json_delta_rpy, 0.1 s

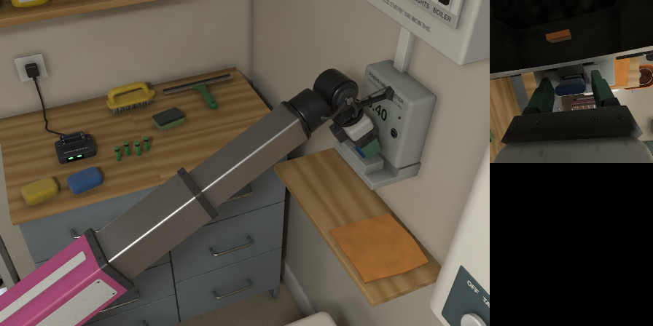R 896 100 1132, 50 -1 -87, -1 -100 0, 62. Camera 279 -674 1888, 30 70 -65, 92 -39 0

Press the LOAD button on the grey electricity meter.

{"arm": {"position": {"x": -1.5, "y": -0.3, "z": 2.9}, "rotation": {"roll": 0.0, "pitch": -0.7, "yaw": 0.0}}}
